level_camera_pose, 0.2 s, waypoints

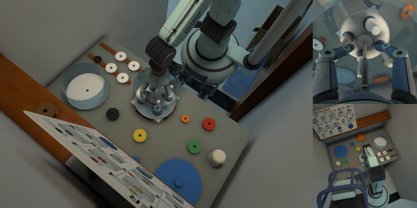R 45 800 431, 0 100 0, -12 0 -99, 57, tips 0 -37 146, 32 18 146, -31 18 146. Base. Camera 916, 5 91 42, 100 -6 0
R511700358500600500488500401057t500500500i500500500m500500500 B500500500

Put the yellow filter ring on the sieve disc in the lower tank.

R511700358500600500488500401062t500499500i502501500m498502500
